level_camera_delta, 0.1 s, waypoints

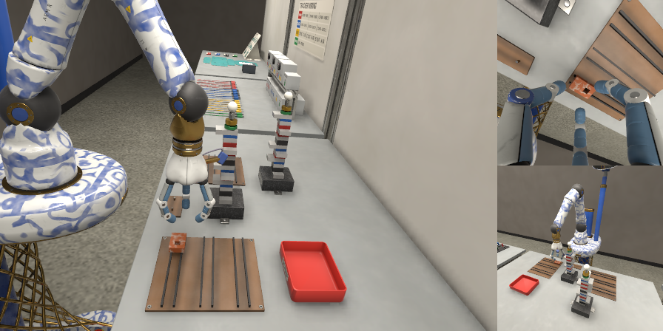R -98 422 613, 0 100 0, 17 0 -99, 49, tips 0 -32 146, 28 16 146, -29 17 147. Base. Camera 513, 4 43 90, 99 -10 0

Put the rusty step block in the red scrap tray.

R487536491500509500501t500499500i500500500m500500500 B501500500
